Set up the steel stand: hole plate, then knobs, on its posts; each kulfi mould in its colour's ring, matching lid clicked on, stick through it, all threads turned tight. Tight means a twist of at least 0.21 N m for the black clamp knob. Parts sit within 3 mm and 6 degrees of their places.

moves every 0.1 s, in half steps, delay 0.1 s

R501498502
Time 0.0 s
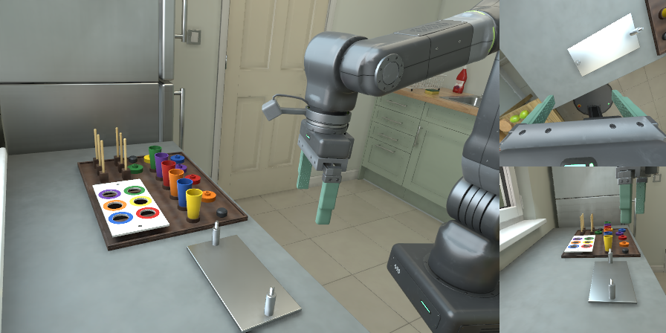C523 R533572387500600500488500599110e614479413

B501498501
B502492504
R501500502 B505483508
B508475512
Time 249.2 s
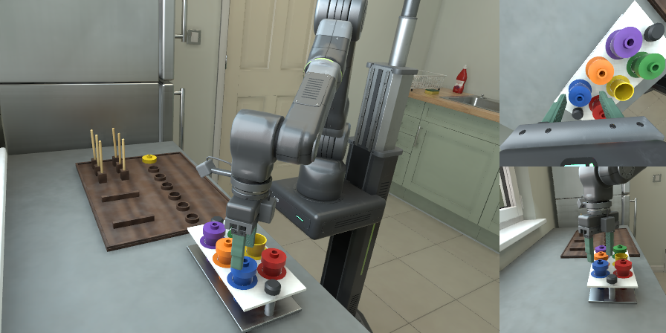C523 R504600395500600499530501595062e547495462

R456460589500508500500
R450476600500508500500
R451490601500510500500
R451500601500510500500
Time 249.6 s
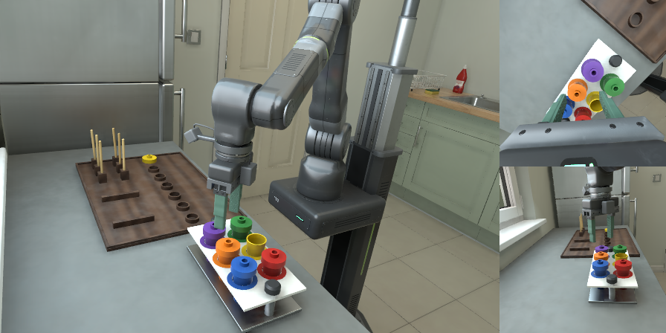C523 R495596413500600499536501593062e545488475

R449504602500510500500
R449506602502510499500
R450508600500508500500
R451510601501508502500
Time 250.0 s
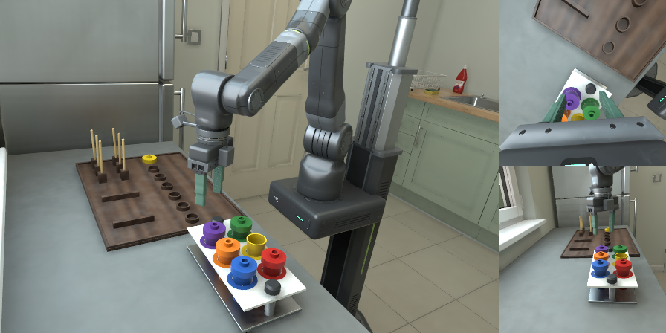C523 R483598438500600499543501590062e542485485

R451510601501510502500
R451510601503510501500
R448510601503510501500
R448510601500508500500
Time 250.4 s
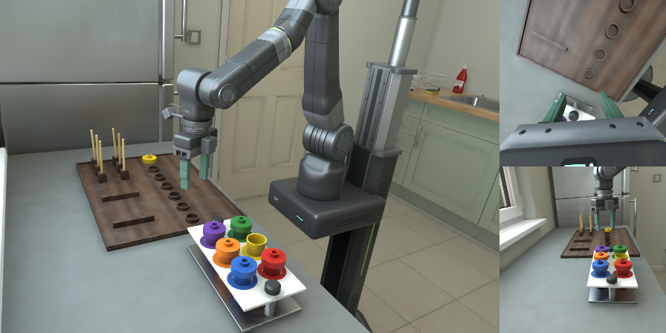C523 R473600457500600499549500587062e537484492

R450510600500508500500
R451510601501510502500
R451510601501510502500
R450512600501510502500
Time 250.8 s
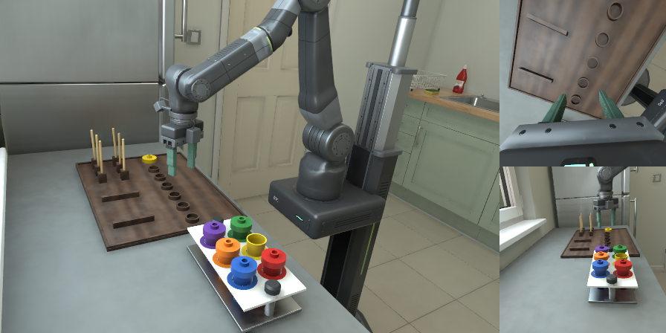C523 R462602479500600499555501584062e531485499

R450512600503510501500
R450510600502508499500
R450508600500508500500
R450510600501510502500
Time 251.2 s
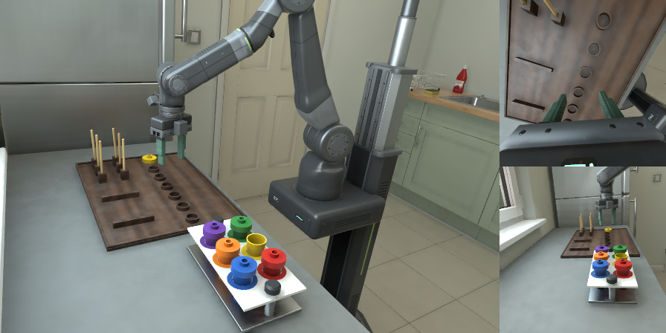C523 R451605500501600499560501580062e522487505

R450510600501510502500
R450510600503510501500
R450510600503510501500
R452510599501508502500
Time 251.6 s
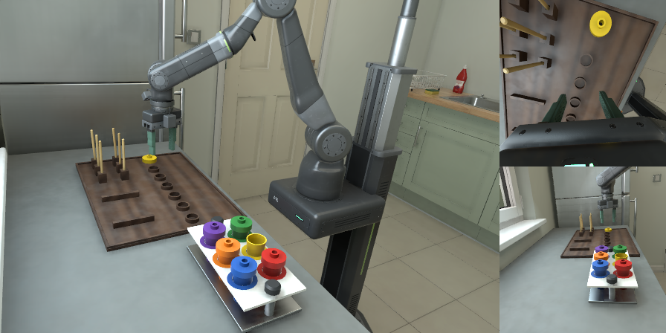C523 R438607525500600499567500574062e513492513

R454512598500508500500
R454514595500510500500
R456518587501508502500
R467524569501506502500
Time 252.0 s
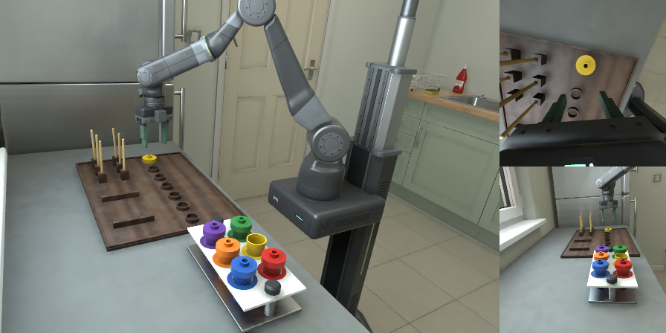C523 R429611543500600499571501571062e503499523

R479528550503504501500
R489524528503504501500
R494518510
R499510503
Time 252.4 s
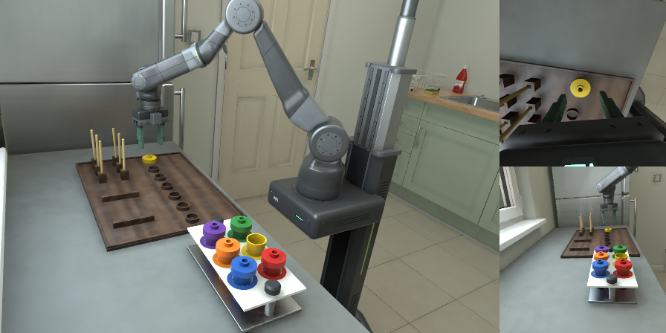C523 R426616550500600500573500569062e497503526

hold
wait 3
R503498498
R505498497
R505498497
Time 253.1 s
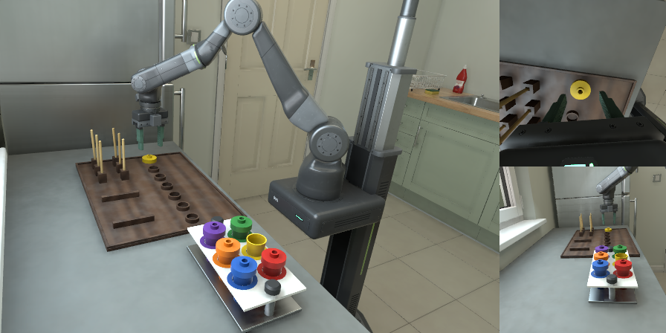C523 R426617550500600500573500569062e497503526

hold
R503498498
hold
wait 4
R502506499
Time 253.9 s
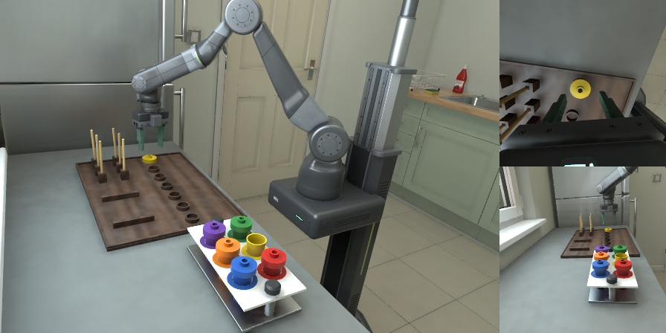C523 R426617550500600500573500569062e497503526

R501518497
R498532497
R495538496
R495538496
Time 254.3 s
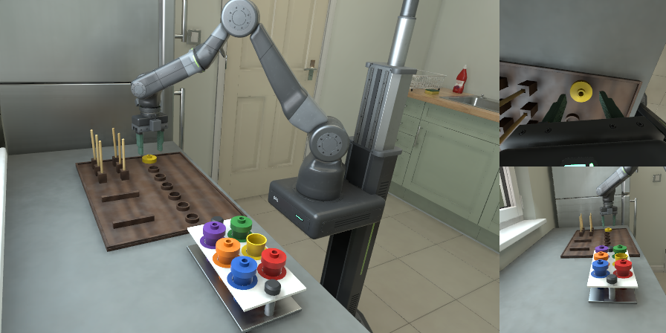C523 R425623549500600500573500569062e494506526

R499530498
R502520499
R502510499
R502504499
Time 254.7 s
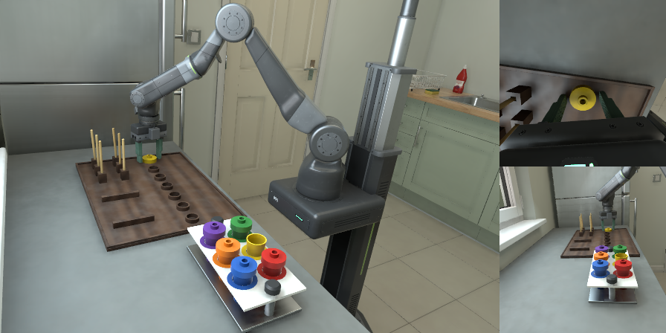C523 R425628549500600500573500569062e491509526

hold
hold
R502498499500500500460
R502498499500500500460
R502498499500500500460
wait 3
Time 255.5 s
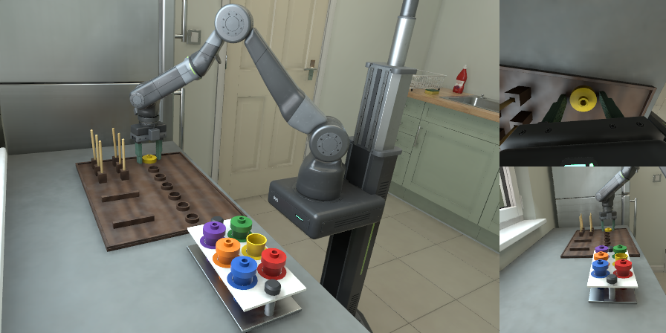C523 R424629549500600500573500569062e491509526

hold
R503498501500500500460
R503498501500500500490
R503498498501500502490
R503498498501500502490
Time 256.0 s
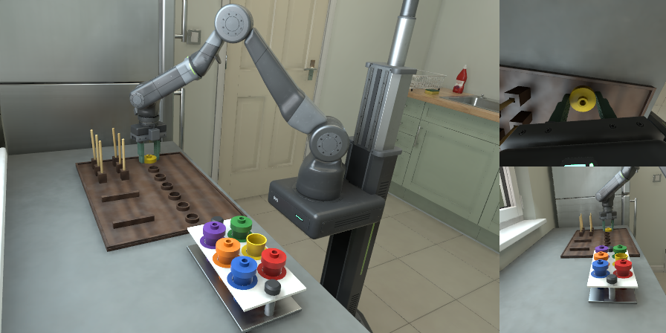C523 R424629549500600500573500569047e491509526

hold
hold
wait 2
R502486499
R502470499
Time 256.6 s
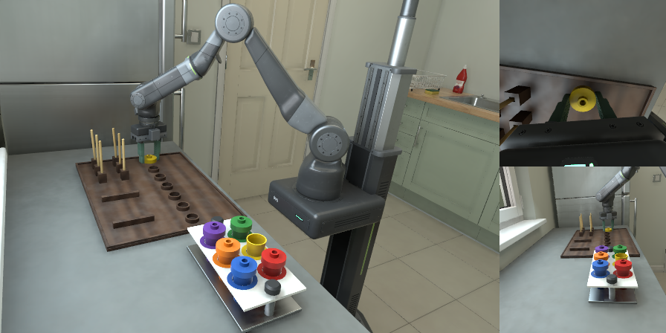C523 R425628549500600500573500569047e492509526

R506446494
R514428485500498500500
R529424459500496500500
R544432434499492498500
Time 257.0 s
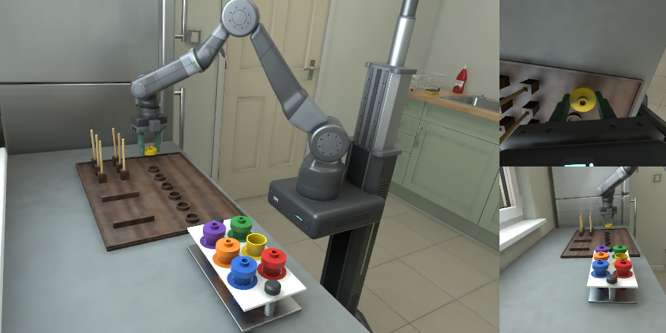C523 R426616546499600500572500569047e500501523

R556448418499490498500
R562462412500490500500
R562472409500490500500
R563478406499490498500
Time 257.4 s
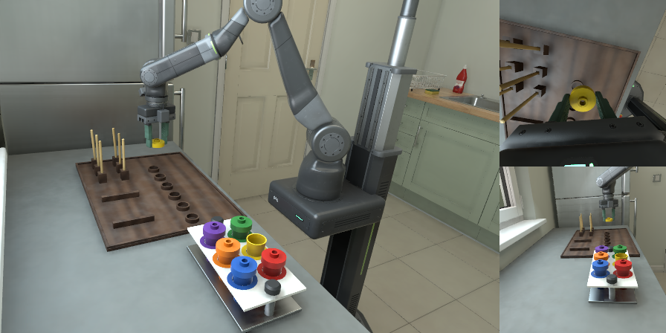C523 R438606529499600500567500574047e513491515

R564484404499490498500
R564484404498490501500
R563484406498490501500
R564486408499490498500
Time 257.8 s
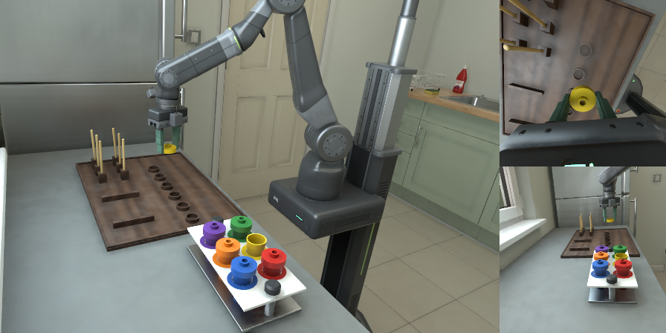C523 R451603508499600500561500579047e526486508

R563486406499490498500
R564484404500490500500
R565484405498490501500
R563486406497490499500
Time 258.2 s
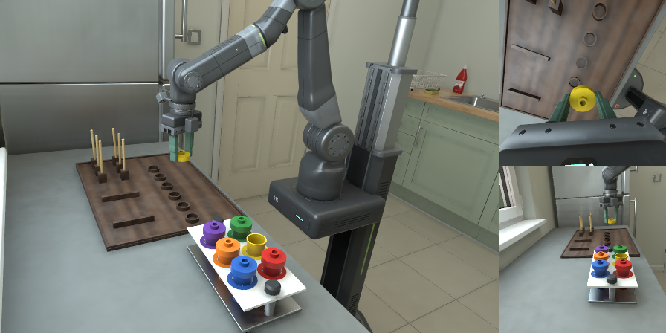C523 R465600487500600501555500584047e537482502

R561486407499490498500
R562486405499490498500
R562486405497488499500
R563486406497488499500
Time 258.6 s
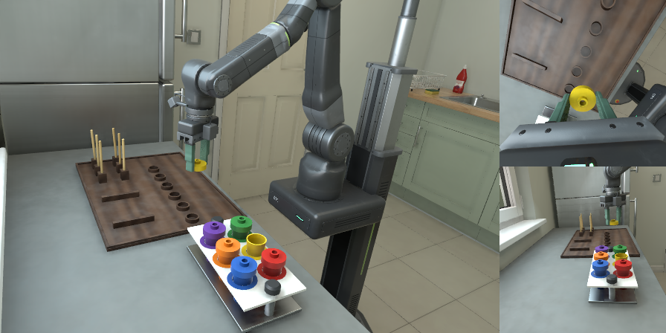C523 R480596464500600500547500588047e544481498

R563484406500490500500
R562484405500490500500
R560486406499490498500
R560486406499490498500
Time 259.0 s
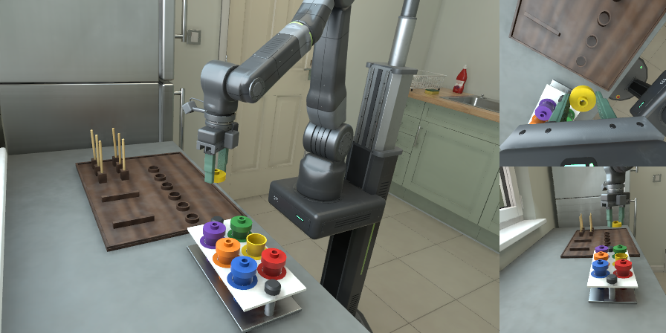C523 R491594446499600500541500591047e550481493

R562486405497490499500
R562486405497490499500
R558490410499490498500
R554496414500490500500
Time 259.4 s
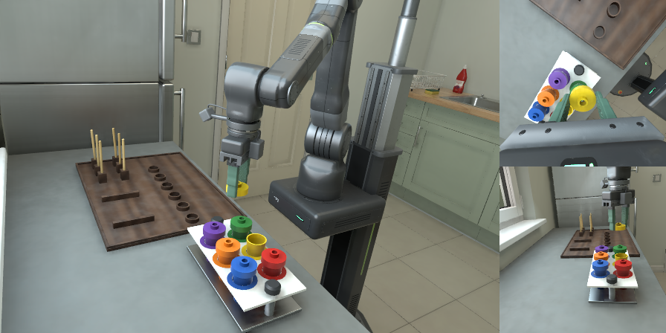C523 R505591426499600500534500594047e553482486

R546506428500492500500
R535514446497494499500
R520520472
R507516489
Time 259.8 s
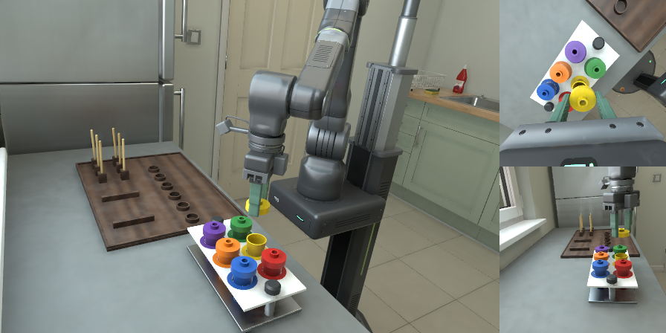C523 R514593412500600500529500596047e554485479

R502510499
hold
hold
hold
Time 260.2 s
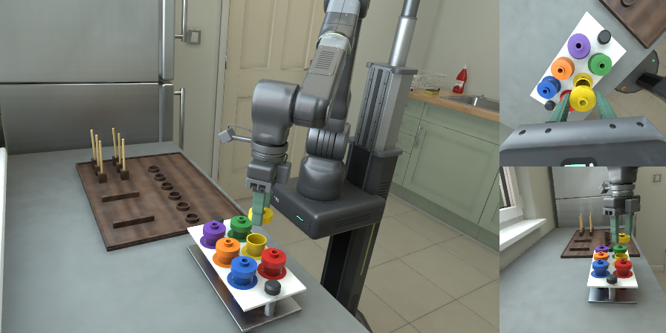C523 R514595411500600499529501596047e554485478

hold
hold
R499498505
hold
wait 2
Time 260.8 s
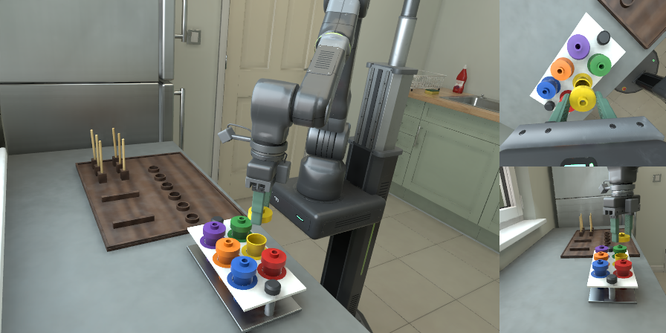C523 R514595411500600499529501596047e554485478

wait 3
R499512503
R498528501
R500544500
R500552500
R501546502
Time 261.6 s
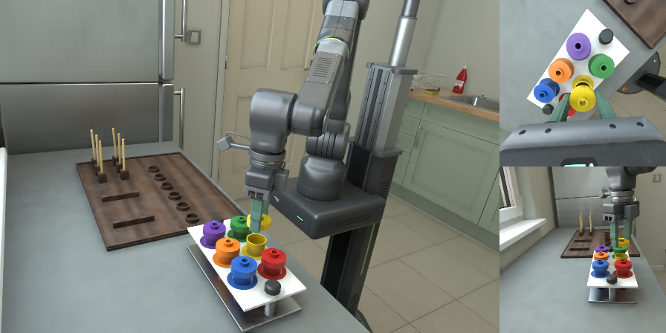C523 R514602411500600500529500596047e552488473

R499534503
R499522503
R499514503
R502510503
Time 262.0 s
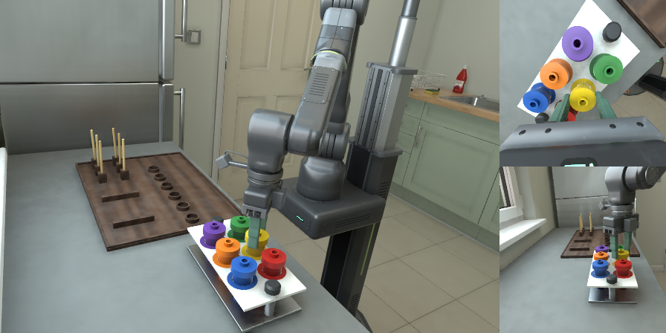C523 R513609411500600499529501596047e551490470

R502508503
R501506502
hold
hold
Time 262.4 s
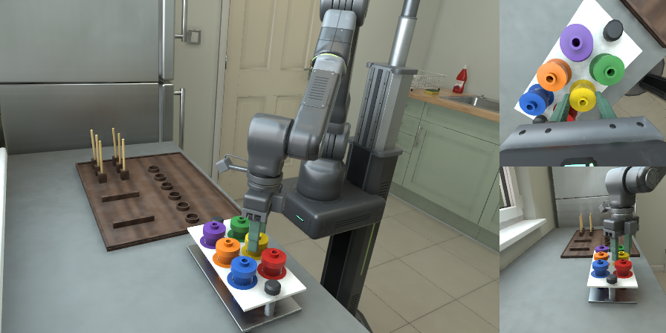C523 R514611411500600500529500596047e551490469

R501502502500500500515
R501498502
hold
hold
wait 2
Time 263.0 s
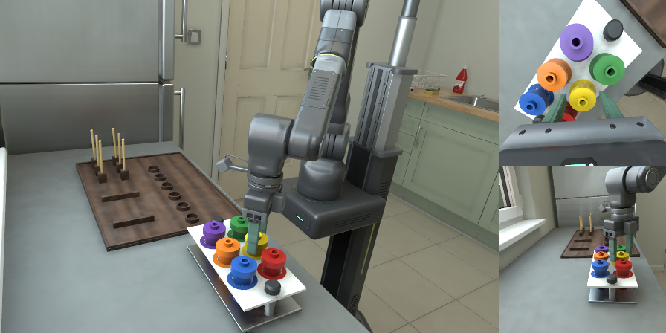C523 R514611411500600500529500596062e551490469

hold
R499486503
R498472504
R493454511
R481440523500500500464
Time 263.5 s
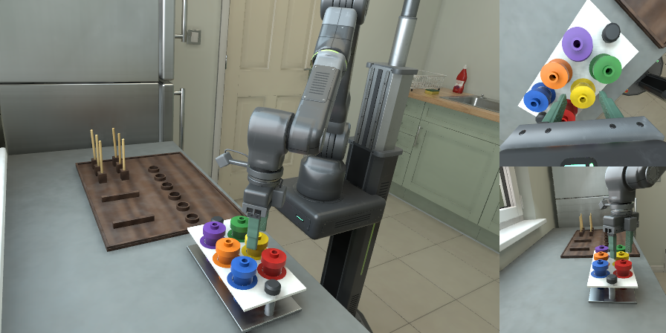C523 R512603412500600500529500596062e552488473

R458440544
R437452563
R427468576
R424480580
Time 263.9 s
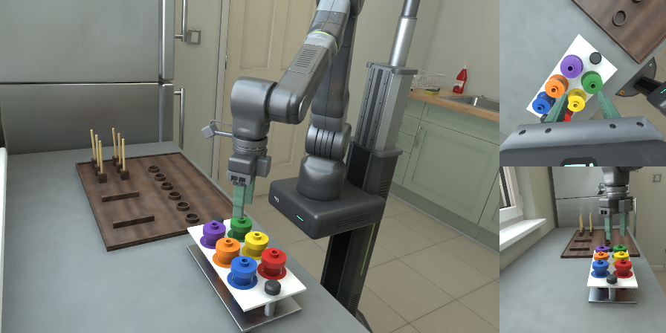C523 R501595424500600499529501596034e550484483

R424486580
R422490579
R422492579
R422492579
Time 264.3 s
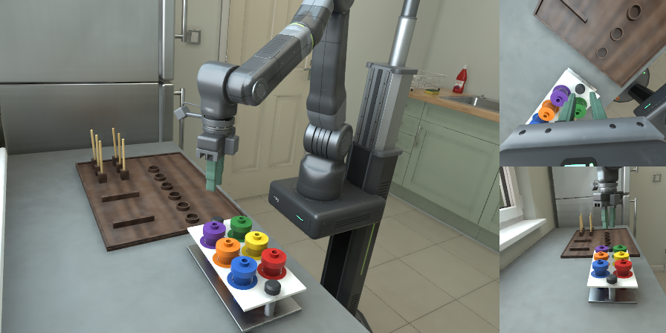C523 R484592441500600499529501596026e545483490

R423490581
R423490581
R422492579
R422492579
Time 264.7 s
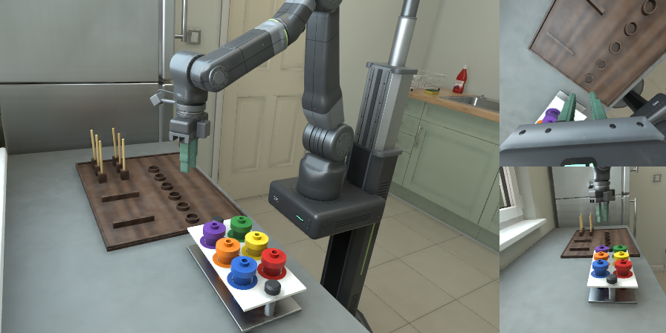C523 R467591458500600499529501596026e538484494

R422492579
R423490578
R423492578
R424492580
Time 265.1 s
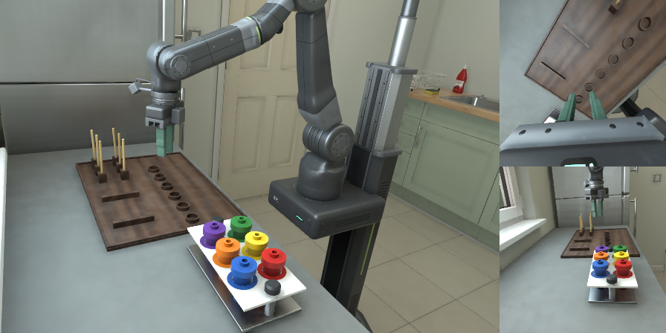C523 R450589475500600499529501596026e528486498

R424490580
R423490578
R423492578
R423492578
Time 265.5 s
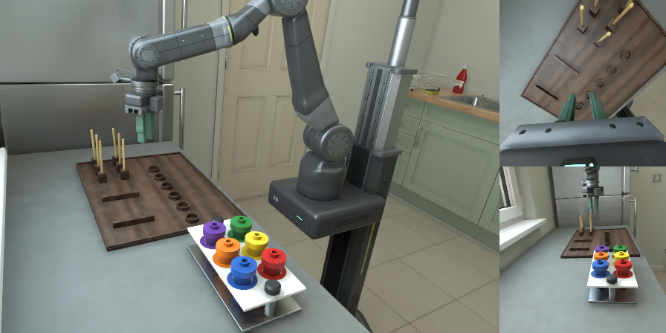C523 R433587492500600499529501596026e517491502

R427494576
R433500571
R445512556
R460520542
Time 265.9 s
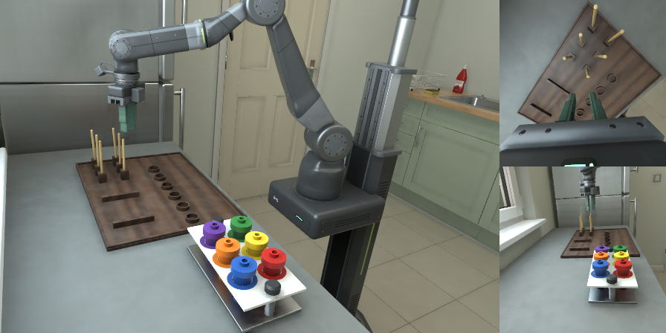C523 R417589508500600499529501596026e505497507

R479520524
R493516509
R500508500
hold
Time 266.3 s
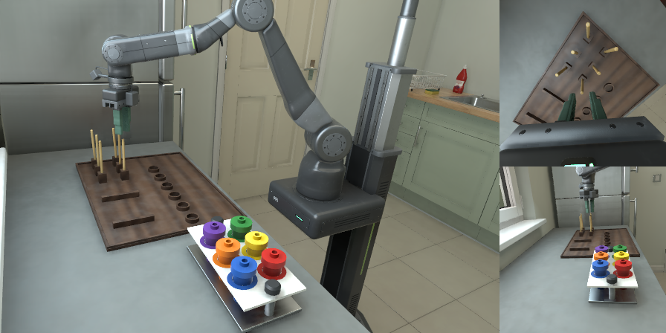C523 R415592510500600499529501596026e502500508

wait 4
R505498497
hold
hold
hold
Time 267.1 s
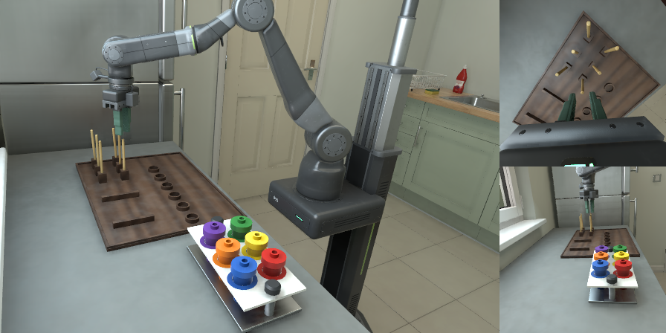C523 R415592510500600500529501596026e502500508

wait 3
R503508498
R503520498
R502534499
R502544499
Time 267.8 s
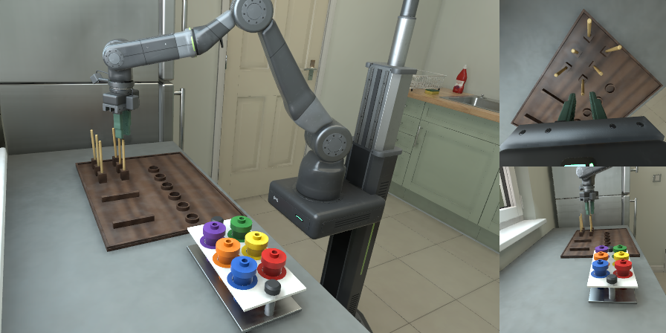C523 R415597510500600500529501596026e501501508

R502544499
R502534499
R503522501
R503514501
